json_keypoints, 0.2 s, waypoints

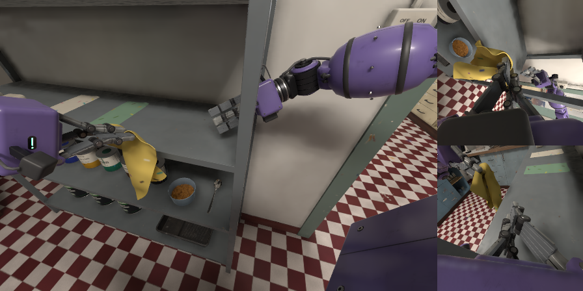R 572 -240 995, 35 83 -44, 77 -52 -37, 0. L 575 7 1034, 44 -76 -48, 24 -42 88, 0. Camera 214 -42 1231, 68 -38 -62, -48 -87 0
{"right": {"points": [529.8, -339.3, 1048.3, 564.2, -234.9, 999.0, 579.6, -245.4, 991.6]}, "left": {"points": [521.9, 97.6, 1091.9, 577.1, 2.4, 1043.2, 572.4, 10.7, 1025.6]}}

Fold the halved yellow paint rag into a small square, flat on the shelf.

{"right": {"points": [529.8, -339.2, 1048.1, 564.2, -234.8, 998.8, 579.6, -245.3, 991.5]}, "left": {"points": [528.9, 89.9, 1064.3, 586.3, -5.4, 1018.3, 581.4, 2.7, 999.9]}}
